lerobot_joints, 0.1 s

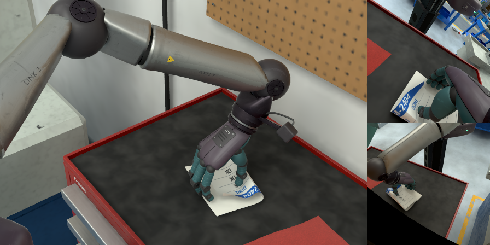R joints 21 76 -58 63 52 98 164, 404 -372 18, 6 -10 -99, -54 83 -12, 53, tips 15 12 124, 21 81 125, 4 81 125, -12 82 122, -28 84 110. Torso joints 820. Camera -316 -375 720, 79 9 -60, 12 -99 1
{"j1.pos": 20.9, "j2.pos": 75.7, "j3.pos": -57.6, "j4.pos": 63.3, "j5.pos": 52.0, "j6.pos": 98.1, "j7.pos": 163.6, "grip.pos": 55, "thumb_x.pos": 15.1, "thumb_y.pos": 12.5, "thumb_z.pos": 124.3, "index_x.pos": 20.7, "index_y.pos": 80.9, "index_z.pos": 125.0, "middle_x.pos": 4.1, "middle_y.pos": 80.5, "middle_z.pos": 124.9, "ring_x.pos": -12.5, "ring_y.pos": 81.6, "ring_z.pos": 121.8, "little_x.pos": -28.0, "little_y.pos": 84.0, "little_z.pos": 109.7, "t1.pos": 820.0}

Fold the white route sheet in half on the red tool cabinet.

{"j1.pos": 15.6, "j2.pos": 71.4, "j3.pos": -59.1, "j4.pos": 74.6, "j5.pos": 54.7, "j6.pos": 87.0, "j7.pos": 159.3, "grip.pos": 56, "thumb_x.pos": 15.4, "thumb_y.pos": 12.4, "thumb_z.pos": 124.3, "index_x.pos": 20.8, "index_y.pos": 81.1, "index_z.pos": 125.2, "middle_x.pos": 4.3, "middle_y.pos": 81.0, "middle_z.pos": 125.2, "ring_x.pos": -12.4, "ring_y.pos": 82.0, "ring_z.pos": 121.9, "little_x.pos": -27.9, "little_y.pos": 84.0, "little_z.pos": 109.7, "t1.pos": 819.8}
